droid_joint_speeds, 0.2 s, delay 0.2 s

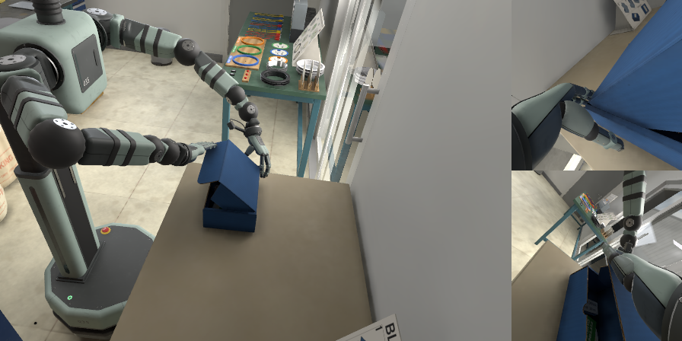R joints 94 53 56 115 8 2 -107, 455 -86 951, 17 23 -96, 34 90 27, 26, tips 47 87 63, 22 121 81, 3 130 84, -15 124 79. L joints 82 9 52 44 7 -28 -50, 630 9 888, -24 -37 -90, -84 55 -1, 81, tips 12 10 103, 18 -88 104, 3 -90 106, -10 -90 102. Torso joints 819. Base. Camera 633 -925 1628, 1 78 -62, 99 6 9

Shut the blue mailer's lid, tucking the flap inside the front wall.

[-0.20, -0.04, -0.10, -0.06, -0.37, 0.19, -0.62, 0.69, 0.000, 0.000, 0.000, 0.000, 0.000, 0.000, 0.000, 0.000, 0.000, 0.000, 0.000, 0.000, 0.00, 0.00, 0.00, -0.01, 0.00, 0.00, 0.00, 0.00, 0.000, 0.000, 0.000, 0.000, 0.000, 0.000, 0.000, 0.000, 0.000, 0.000, 0.000, 0.000, 0.000, 0.000, 0.000, 0.00]
